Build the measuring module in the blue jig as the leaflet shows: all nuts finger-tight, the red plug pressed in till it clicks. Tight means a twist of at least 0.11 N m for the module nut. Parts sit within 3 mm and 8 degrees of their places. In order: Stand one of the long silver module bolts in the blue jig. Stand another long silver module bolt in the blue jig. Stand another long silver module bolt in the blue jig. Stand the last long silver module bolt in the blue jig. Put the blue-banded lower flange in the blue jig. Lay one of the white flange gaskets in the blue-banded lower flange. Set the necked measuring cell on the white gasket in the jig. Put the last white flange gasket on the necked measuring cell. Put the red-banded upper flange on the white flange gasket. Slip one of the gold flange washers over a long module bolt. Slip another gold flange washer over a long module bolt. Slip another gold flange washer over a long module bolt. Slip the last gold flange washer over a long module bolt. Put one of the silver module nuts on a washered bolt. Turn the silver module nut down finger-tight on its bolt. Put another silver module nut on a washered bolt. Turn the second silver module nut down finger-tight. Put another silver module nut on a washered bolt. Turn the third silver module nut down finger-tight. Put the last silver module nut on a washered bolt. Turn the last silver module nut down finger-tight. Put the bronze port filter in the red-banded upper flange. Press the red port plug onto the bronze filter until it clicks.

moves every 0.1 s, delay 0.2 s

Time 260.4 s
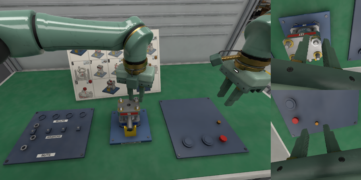C542 R574575322500600500492500600030e624523269 L502582329502600500596498473026e434518302

L500499500500500500495
hold
hold
L500500499500500500495
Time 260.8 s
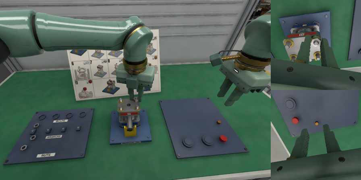C542 R574575322500600500492500600030e624523269 L502582329502600500596498473017e434518302

hold
L500500499500500500495
L500500499500500500504
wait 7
L500499500
hold
hold
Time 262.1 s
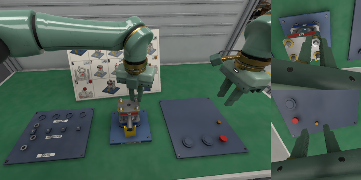C542 R574575322500600500492500600030e624523269 L502582329502600500596499473016e434518301

hold
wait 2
L500499499500505500500
L500499499501520500500
L500499499501533500500
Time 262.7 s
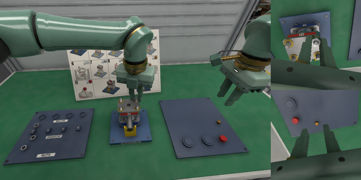C542 R574575322500600500492500600030e624523269 L502582329501600500596499472016e434518301

L500499499500539499500
L500499500500540499500
L500499499501540499500
L500499499501540499500
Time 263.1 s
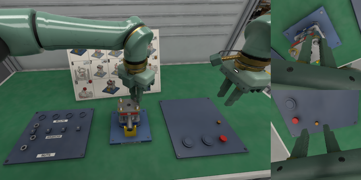C542 R574575322500600500492500600030e624523269 L502582329502600500572498430016e434517301

L499499499501540499500
L499499499500540500500
L499499499500537500500
L500499499501527500500
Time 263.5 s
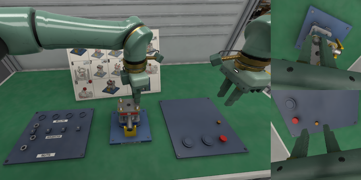C542 R574575322500600500492500600030e624523269 L501582328503600499520499402016e434516301

L500499499501518500500
L500499499500514500500
L499499499500514499500
L499499499500514499500
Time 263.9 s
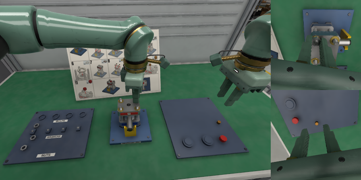C542 R574575322500600500492500600030e624523269 L501582328502600499484499401016e435516301

L500499500500513500500
L500499500500513500500
L500499499501514500500
L500499499500497500500
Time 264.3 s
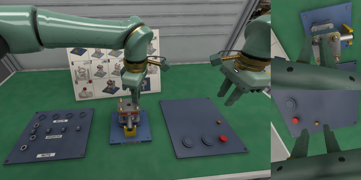C542 R574575322500600500492500600030e624523269 L501582329503600498465499406016e435516301

hold
hold
L500500499500499500500
hold
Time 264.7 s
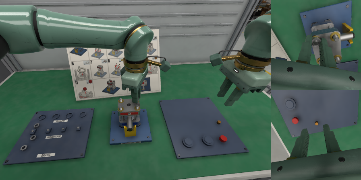C542 R574575322500600500492500600030e624523269 L501582329503600498464499407016e435516301

L500499499500500500515
L500499499500500500510
hold
hold
hold
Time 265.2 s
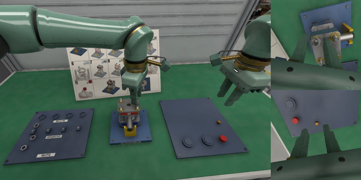C542 R574575322500600500492500600030e624523269 L501582328503600498465499406026e435516301

hold
hold
hold
hold
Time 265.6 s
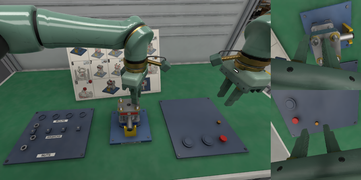C542 R574575322500600500492500600030e624523269 L501582328503600498465499406026e435516301

hold
hold
hold
hold
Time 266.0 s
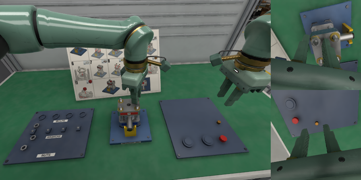C542 R574575322500600500492500600030e624523269 L501582329503600498465499406026e435516301

hold
L500500500500497500500
L500500500500485500500
L500500499500474500500
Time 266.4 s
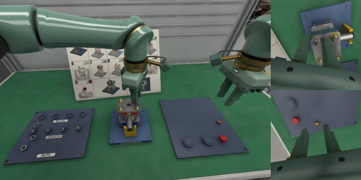C542 R574575322500600500492500600030e624523269 L501582329503600498465499406026e435516301

L499499499500470500500
L499499499500469500500
L500499500499469501500
L501499500499473501500
